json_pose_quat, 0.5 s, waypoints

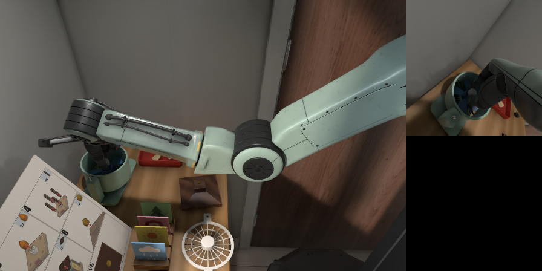R 764 -163 835, 2 1 -100, 20 -98 0, 8, tips 18 36 149, 21 73 151, 8 53 79, -14 50 69. Base. Camera 468 411 1426, 3 -76 -65, -100 -4 0
{"arm": {"position": [0.764, -0.163, 0.835], "rotation": [0.002, -0.995, -0.099, -0.010], "gripper": 0.008, "thumb": [0.018, 0.036, 0.149], "index": [0.021, 0.073, 0.151], "middle": [0.008, 0.053, 0.079], "ring": [-0.014, 0.050, 0.069]}, "base": [0.000, 0.000, 0.000]}

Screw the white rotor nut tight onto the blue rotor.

{"arm": {"rotation": [0.002, -0.995, -0.096, -0.010], "gripper": 0.014, "thumb": [0.018, 0.031, 0.149], "index": [0.020, 0.078, 0.151], "middle": [0.008, 0.052, 0.079], "ring": [-0.014, 0.049, 0.069]}}
